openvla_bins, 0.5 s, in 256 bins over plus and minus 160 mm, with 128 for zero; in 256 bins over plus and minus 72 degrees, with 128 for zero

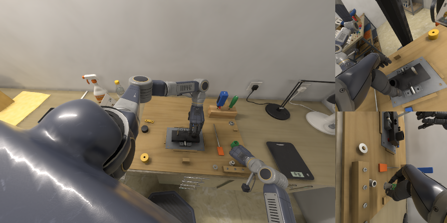R 391 249 687, 41 26 88, -67 -57 48, 5, tips 15 32 124, 16 60 126, 7 44 65, -10 41 58, -21 40 53. L 130 84 698, -8 63 78, 3 -78 63, 88, tips 15 5 124, 21 -98 125, 4 -98 125, -13 -99 122, -27 -96 107. Base. Head 40 50. Camera 759, 0 -64 -77

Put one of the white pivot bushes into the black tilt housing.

105 136 97 104 106 142 0 128 128 128 128 128 128 128 128 127 128 129 127 128 129 127 129 128 127 128 128 128 235 128 128 128 128 128 128 128 128 128 128 128 128 128 128 128 128 128 128 128 128
